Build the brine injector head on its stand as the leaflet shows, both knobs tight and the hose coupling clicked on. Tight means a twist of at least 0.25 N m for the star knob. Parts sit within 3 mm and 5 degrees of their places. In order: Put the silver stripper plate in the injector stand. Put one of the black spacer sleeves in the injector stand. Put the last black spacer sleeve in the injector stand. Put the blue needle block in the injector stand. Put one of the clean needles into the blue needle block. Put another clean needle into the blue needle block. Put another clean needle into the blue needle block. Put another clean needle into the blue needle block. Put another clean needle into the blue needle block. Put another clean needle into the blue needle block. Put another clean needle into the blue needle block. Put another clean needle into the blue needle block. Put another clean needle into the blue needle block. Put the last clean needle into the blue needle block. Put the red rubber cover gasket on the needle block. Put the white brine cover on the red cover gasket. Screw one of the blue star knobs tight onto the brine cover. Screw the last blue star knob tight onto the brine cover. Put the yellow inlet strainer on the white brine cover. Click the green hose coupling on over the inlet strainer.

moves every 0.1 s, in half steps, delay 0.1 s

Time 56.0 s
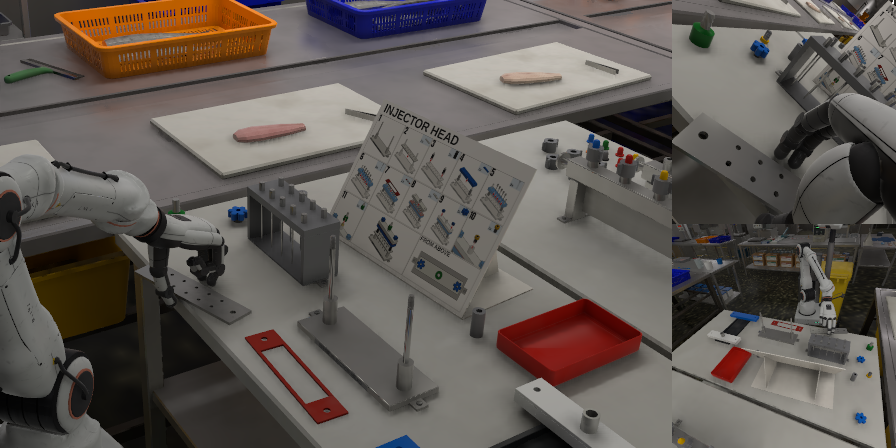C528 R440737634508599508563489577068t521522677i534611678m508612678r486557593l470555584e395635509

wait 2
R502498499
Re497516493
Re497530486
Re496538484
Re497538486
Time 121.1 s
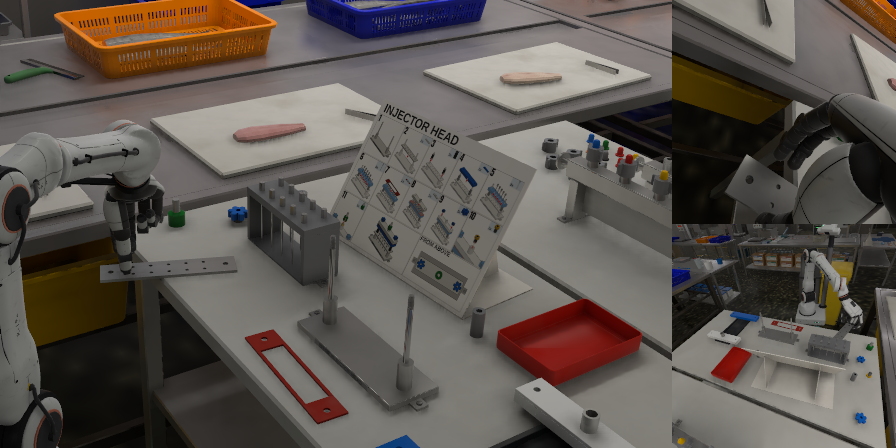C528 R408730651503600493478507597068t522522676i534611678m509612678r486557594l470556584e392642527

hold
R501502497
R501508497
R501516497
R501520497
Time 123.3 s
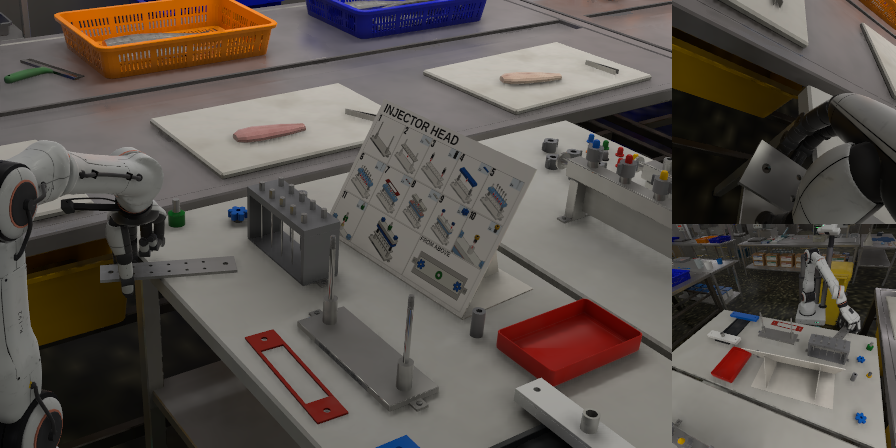C528 R408743651502600493478508597063t522526676i534610678m509611677r486557592l470556584e393642531

Rt500499500m500499500r500499502l500500501
Rt500503500r500500501
Rt500508499i500495500m500496499r500501497l500500498
Rt500501500i500498500m500498500r500500501l500500501
Rt499500500m500499500r500500501l500500501
Rt500504500i500498500m500498500r500500499l500500499
Rt500501500i500497500m500496500r500500501l501500500
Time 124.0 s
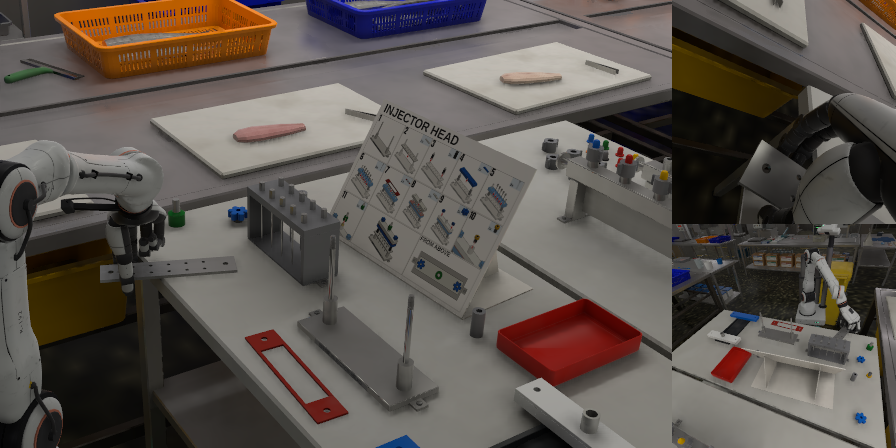C528 R408743651502600493478508597056t522530676i534606678m509607677r486557593l470556584e393642531

Rt500505500m500497500r500500499l500500499
Rt501513498i499494499m500494499r500500497l500501497
Rt501515497i499493499m500494499l501500496
Rt501517496i499492498m500493498r500500496l501501496
Rt500506499i500497500m500497500r500500496l501501497
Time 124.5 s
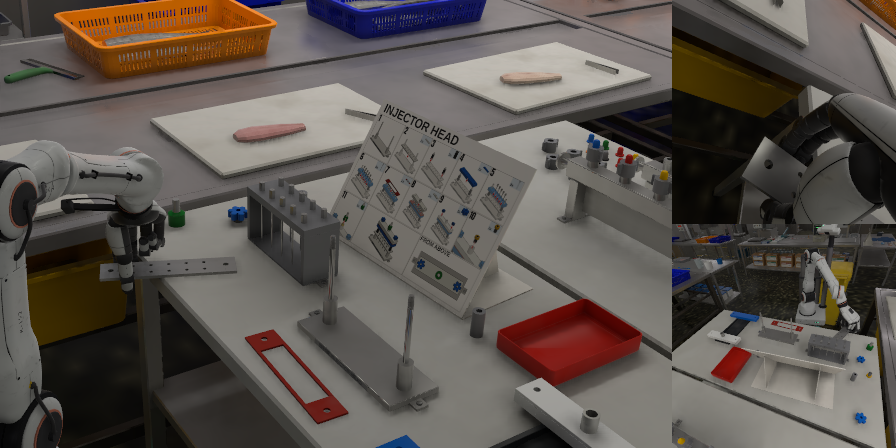C528 R408743650502600493478508597038t523541675i533599677m509600676r486557590l470556581e393642531

Rt500508498i500495499m500498499r500501496l501501497
Rr500501496l500501497
Rt500510498i500491499m500495499r500501496l500501497
Rt500508498m500497500r500501496l500501497
Rt500507499i499492499m500498501r499501496l500501497
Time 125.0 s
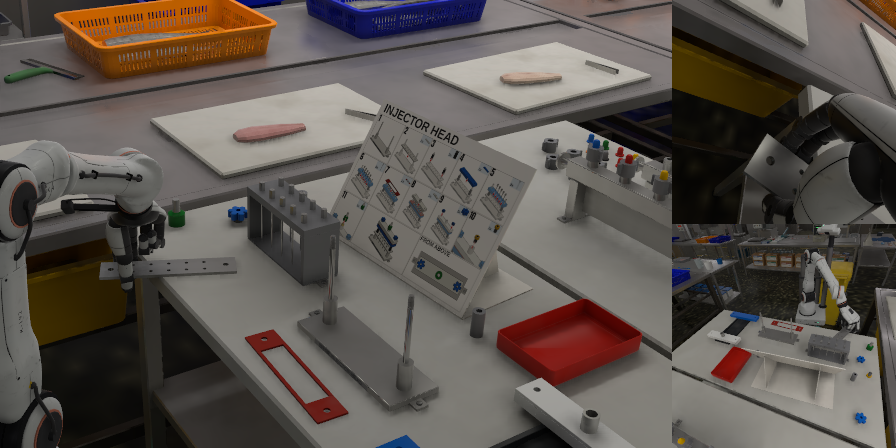C528 R408743651502600493479508597032t523543674i533599677m508595675r486558584l470558576e393642531

Rt499505499i499494499m500501501
Rt499503500i499495500m500502501r499502498l499501498
Rt499500500i500497500m500503501
R502496499t500499500i500498500m500503501
Rt500499501m500503501r500500502l501499502
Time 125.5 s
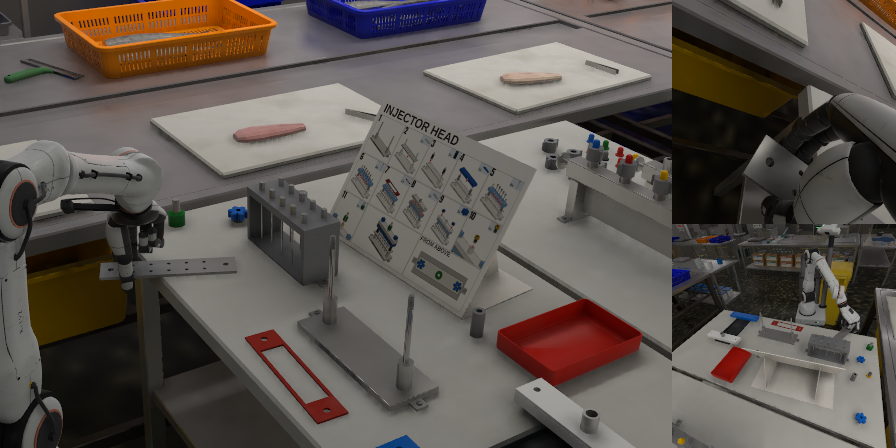C528 R408743651502600493479508597034t522541676i533598678m509595676r485560580l468559572e393642531

Rt500499501i500499500r500499504l502498504
R501496497500500500500t500499501m500502501r500499505l502498505
Rt500499500r500499505l501498505
Rt500499500i500499500r500499504l501499504
Rt499499500m500501500r500499504l500499503
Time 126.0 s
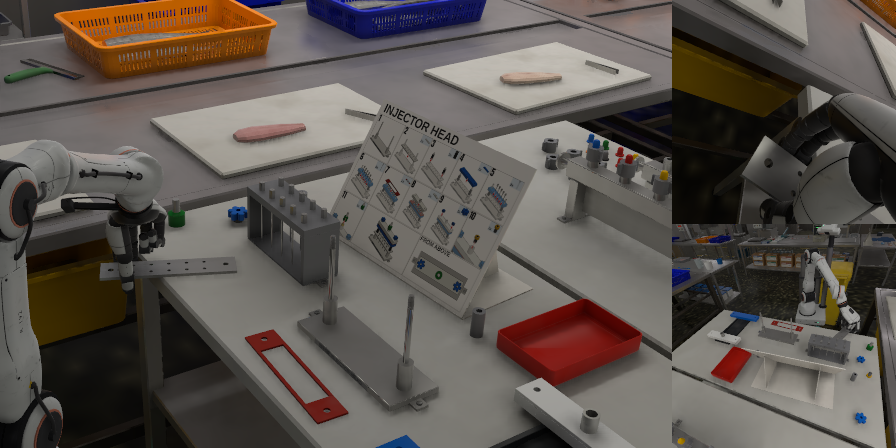C528 R408743651502600492478508597039t522538677i534599678m509598678r486559585l470557577e393642531

Rt499499500r500499503l500500503
Rr500499503
Rt500499500l501500502
Rt500498500m500499500r500500503l500500503
Rr500500503
R501498497504500500500l500499502
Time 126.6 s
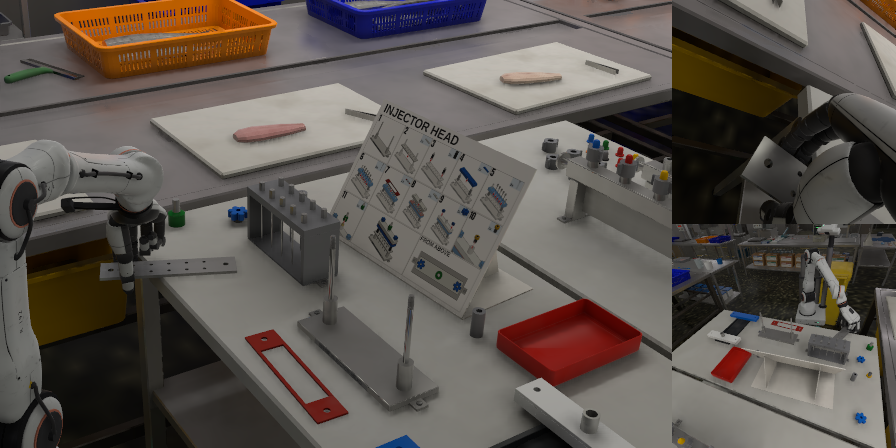C528 R408743651502600492478508597041t521536677i534599678m509599678r486557591l470556583e393642531

R501498497507502502500t500498500i500500499m500501500
R501498497510502503500
R501498497511502502500t500498500i500502500m500502500
R500496496513502501500
R500496496513502501500t500498500i500503500m500502500
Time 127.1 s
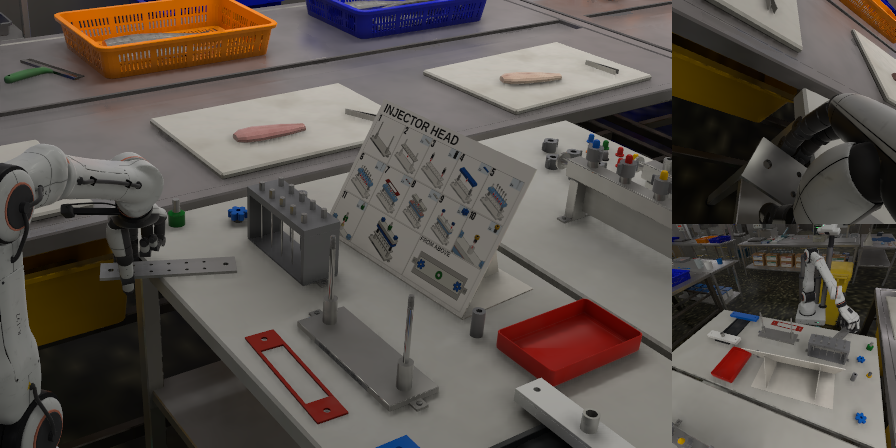C528 R408743651501600499480501598045t521533677i534599678m509599678r486557593l470555585e392642528

R501498497512502504500i500502500
R501498497512502504500t500498500i500502500m500502500
R499498498511502502500
R499498498511502502500t500498500m500502500
R502498499509502501500
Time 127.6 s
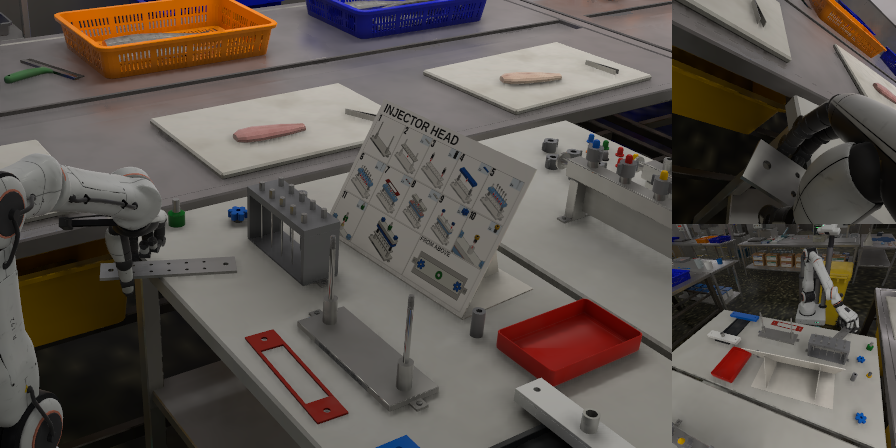C528 R408743651499599510481490598050t521531677i534603678m509602678r486557593l470555585e391642523

R501500497504502500500
hold
hold
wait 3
R500500500
hold
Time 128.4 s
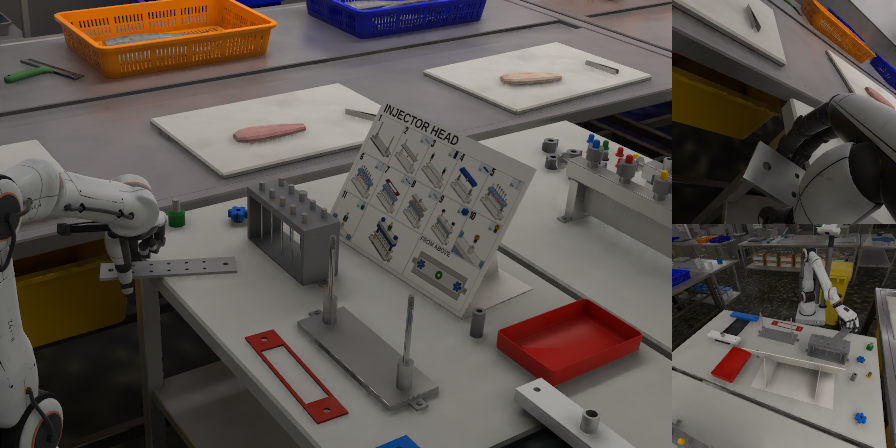C528 R408743652498599514483485597052t521530677i534603678m509603678r486557593l470555585e390642522

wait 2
Rt501506500i500495500m500495500
hold
Ri500495500m500495500
Rt500501500i500499500m500500499
Rt500506499i499497499m500498499r500500498l500501498
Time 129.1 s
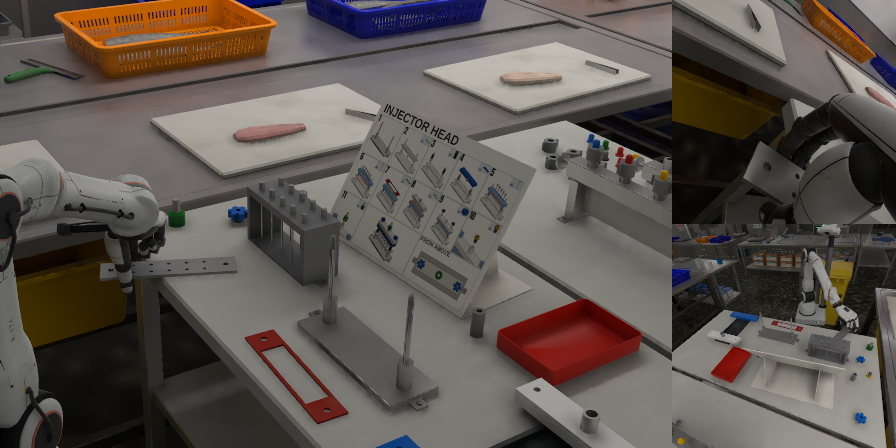C528 R408743652498599514483485597042t522536677i534599678m509598678r486557593l470555585e390642522

Rt501511497i499494498m500496498r500500496l501501496
Rt501513497m500494499r500500496
Rt501512497i499492499m500494499r500500496l501501496
Rr500500496l501501497
Ri499492499r500501496l501501497
Rt500509498r500501496l500501497
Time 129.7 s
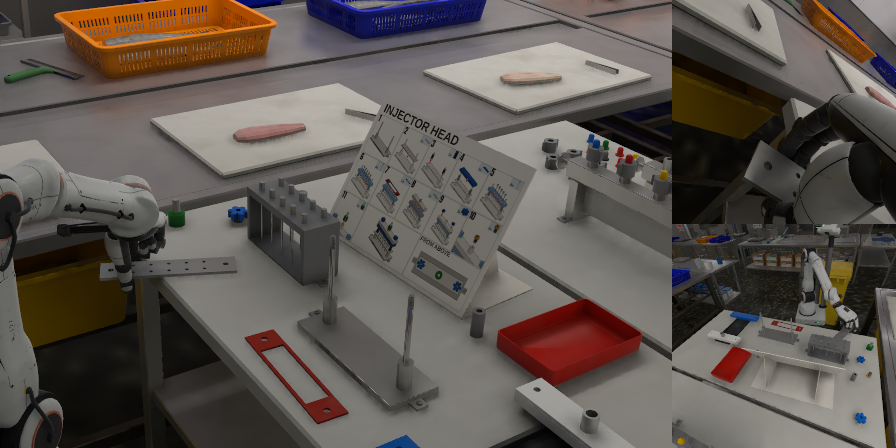C528 R408743652498599514483486597034t522541675i533597678m509595677r486557588l470557579e390642522

Rt500507499i500494499m500498499r500501496l500500497
Rt500506499i500495499r500501496l500500497
R501494497t500505499m500499499r500501496l500501497
Rt500504499i500496499m500499500
Rt500503499m500500501r499502498l500501498
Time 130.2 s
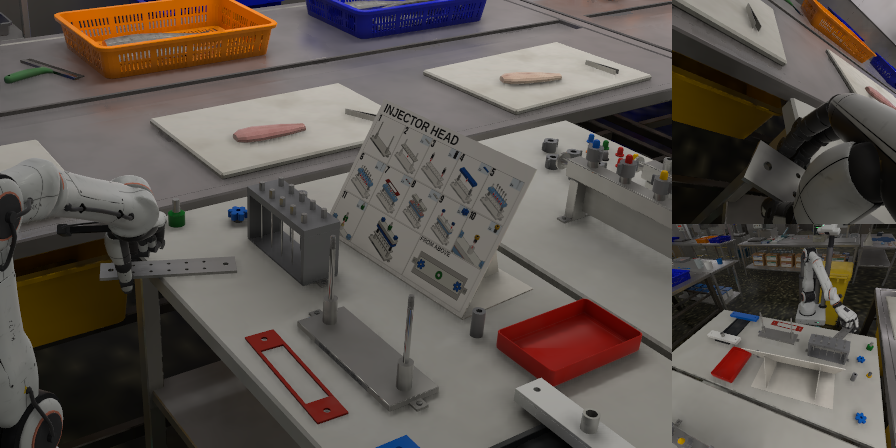C528 R408743652498599514483486597035t522540676i534597678m509595677r486559582l470558574e390642522

Rt500503500l500501499
Rr499502499
Ri499497500m500500499
Rt500503499r500500501l501499501
Rt500502500i500498500m500501500r500500502l501499502
Rt500501500r500499503l501498503
Rr500499503l501499503
Rt500503499r500499503l501499503
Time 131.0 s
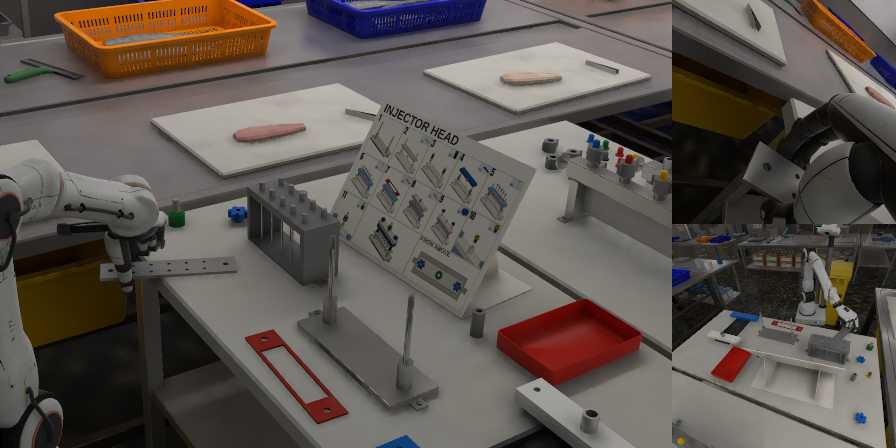C528 R408743652499599514483486597039t521537676i534597678m509596678r486560582l469558574e390642522

R501496497t501509498i499495499m500497499
R500496496t501516496i499492498m500493497r500500499l501500500
R500496494t501520495i498489497m500491497r500501497l500501497
R500496496r500501496
Ri499488497m499493498l500501497
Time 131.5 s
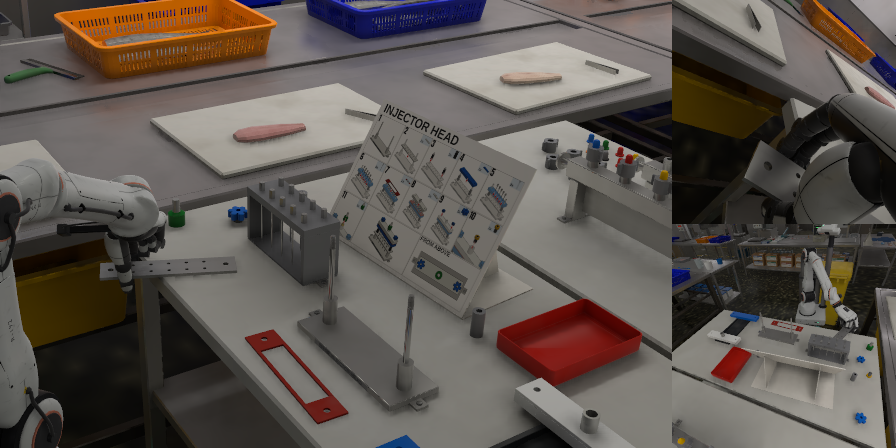C528 R408743651499599514483485597032t522542675i534596678m509593676r486559584l470558576e390642521

Rt501510498i499489498r500501497l500501498
Rt500507499i499490498m500499500
Rt500506499i499493499
Rt500504499i500495499m500502501r499501499
Rt500502500i500497500m500503501
Rt500500501i500498499m500504501
Rt500499501i500498500
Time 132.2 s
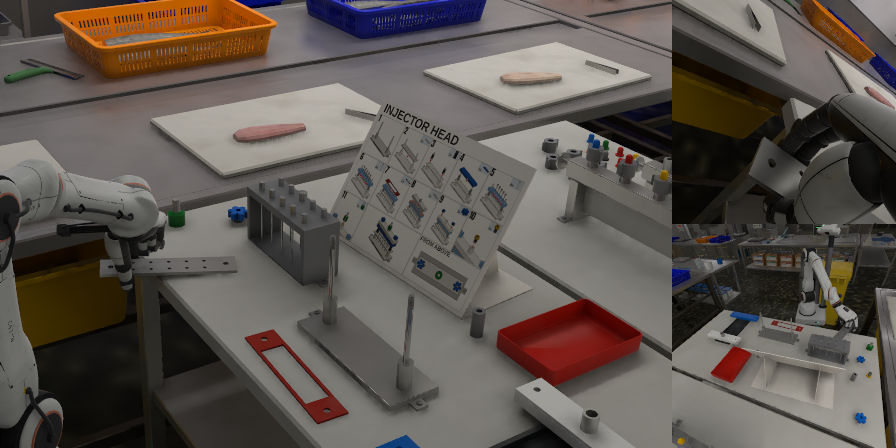C528 R408743651499599515483485597027t521544675i534594678m509590676r485561579l469559572e390642521

Rt500499500i500498500m500502501r500500501
R501494497501498502500t500499500i500499500r500499502l501499502
R501490497500498504500m500502501r500499504l501499503
R502486499500500504500r500499504l501498504
R504482499498500507500i499499500m500501500r500499504l501499504
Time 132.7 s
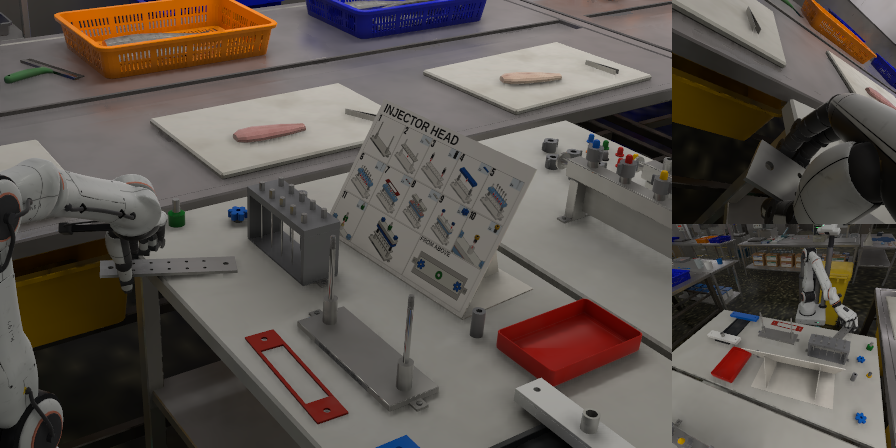C528 R408742651497599514482485597034t521539677i534594678m509593677r486560583l469558575e390642522

R504480499499500509500t501503499
R504478499499500509500t501504499m500499500r500500501l501500500
R504480499497500510500t501505499i500497499r500500499
R504482499497500510500t500506499i500496499m500498500r500501497l500501498
R504484499499500509500m500498499r500501496l500501497
